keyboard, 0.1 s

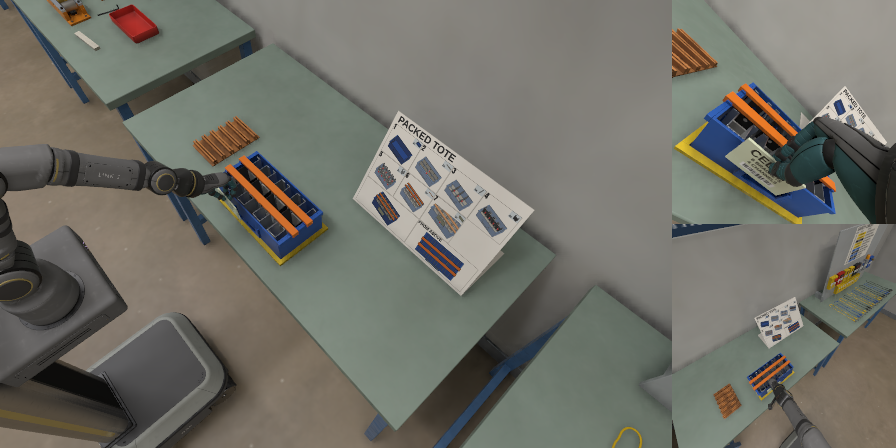R -287 893 638, 11 99 4, 82 -11 55, 0, tips 13 31 104, 18 41 105, 4 43 105. Base. Camera 1031, 0 85 52, 100 0 0

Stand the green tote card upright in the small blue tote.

> d7 f1 s5
